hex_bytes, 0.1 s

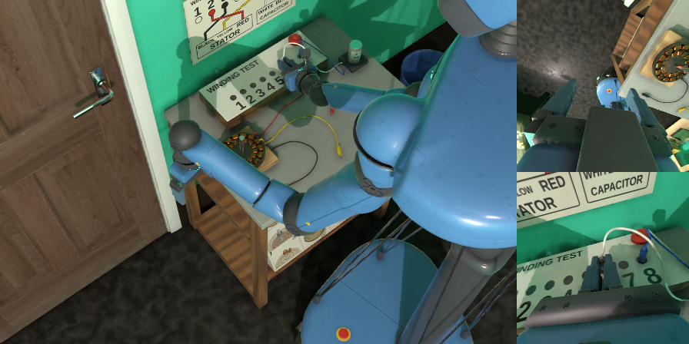R 60 1596 1343, -46 37 81, 87 0 50, 11. L -180 1473 842, 0 100 0, 65 0 76, 94. Base. Camera 1675, -1 86 51, 100 1 0

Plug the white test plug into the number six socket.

7D1802811800800800FFF800800800800800800000800800800
